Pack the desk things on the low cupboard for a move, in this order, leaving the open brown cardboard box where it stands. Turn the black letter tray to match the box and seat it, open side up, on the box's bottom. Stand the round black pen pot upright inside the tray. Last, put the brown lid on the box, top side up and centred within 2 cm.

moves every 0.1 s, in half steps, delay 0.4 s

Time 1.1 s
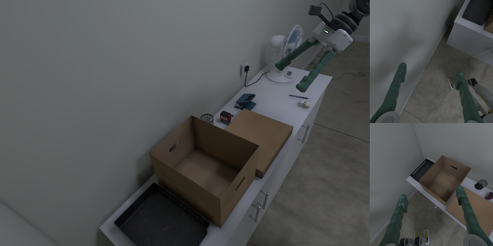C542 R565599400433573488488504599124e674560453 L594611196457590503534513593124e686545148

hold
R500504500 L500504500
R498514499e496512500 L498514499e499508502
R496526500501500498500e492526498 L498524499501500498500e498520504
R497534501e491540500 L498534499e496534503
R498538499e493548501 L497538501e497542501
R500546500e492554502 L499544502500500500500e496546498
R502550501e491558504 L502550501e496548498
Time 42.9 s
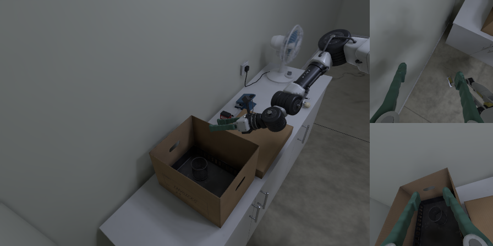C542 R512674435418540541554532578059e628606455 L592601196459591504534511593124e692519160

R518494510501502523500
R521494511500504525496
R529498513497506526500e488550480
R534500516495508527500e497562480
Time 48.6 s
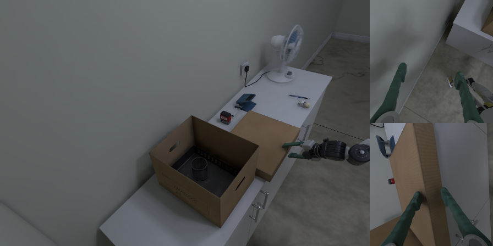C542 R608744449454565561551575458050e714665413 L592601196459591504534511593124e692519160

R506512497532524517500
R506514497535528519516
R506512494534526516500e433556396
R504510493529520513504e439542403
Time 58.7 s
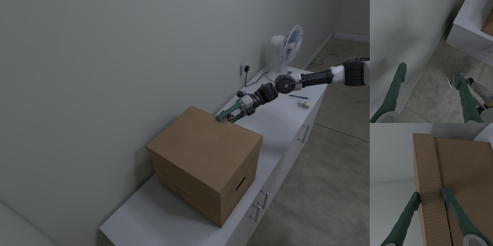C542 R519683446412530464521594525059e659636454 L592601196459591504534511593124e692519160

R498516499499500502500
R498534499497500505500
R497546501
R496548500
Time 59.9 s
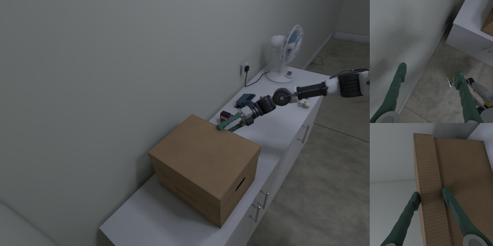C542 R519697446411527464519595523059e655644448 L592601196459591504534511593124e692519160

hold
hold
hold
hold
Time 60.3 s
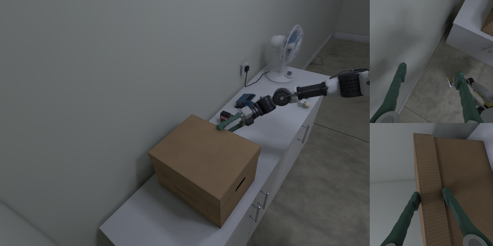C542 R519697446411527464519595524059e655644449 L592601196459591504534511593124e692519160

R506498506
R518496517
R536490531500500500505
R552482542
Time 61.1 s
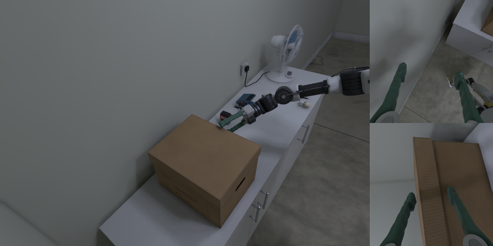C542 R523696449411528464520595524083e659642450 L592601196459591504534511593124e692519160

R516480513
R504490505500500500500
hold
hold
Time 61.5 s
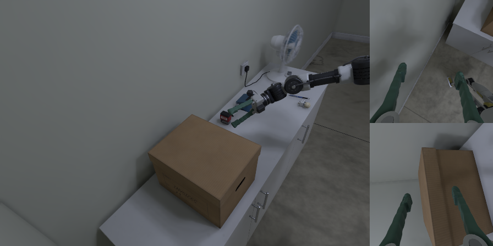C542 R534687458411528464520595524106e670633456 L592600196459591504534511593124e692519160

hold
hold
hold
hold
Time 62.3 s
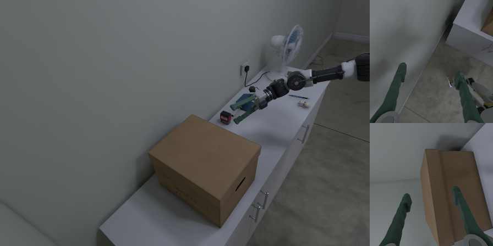C542 R537684459411527464520595524106e672631457 L592601196459591504534511593124e692519160

hold
hold
hold
hold
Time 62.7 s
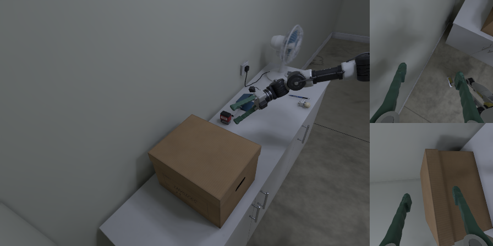C542 R537684459411527464520595524106e672631457 L592601196459591504534511593124e692519160

done
